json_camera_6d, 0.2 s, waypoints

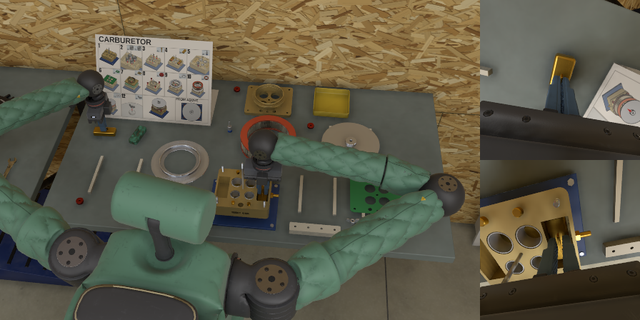R 71 92 1798, 2 65 76, 99 8 -9, 9. L -486 -118 2063, 2 65 76, 7 -76 65, 2. Base. Camera 1512, -2 -65 -76
{"right": {"position": [0.071, 0.092, 1.798], "rotation": [0.116, -0.753, 0.648, 0.993, 0.075, -0.091], "gripper": 0.009}, "left": {"position": [-0.486, -0.118, 2.063], "rotation": [-0.997, -0.041, 0.067, 0.075, -0.758, 0.647], "gripper": 0.002}, "base": [0.000, 0.000, 0.000]}

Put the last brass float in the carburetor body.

{"right": {"position": [0.071, 0.090, 1.796], "rotation": [0.116, -0.752, 0.648, 0.993, 0.075, -0.091], "gripper": 0.010}, "left": {"position": [-0.485, -0.120, 2.059], "rotation": [-0.997, -0.041, 0.067, 0.075, -0.758, 0.648], "gripper": 0.000}, "base": [0.000, 0.000, 0.000]}
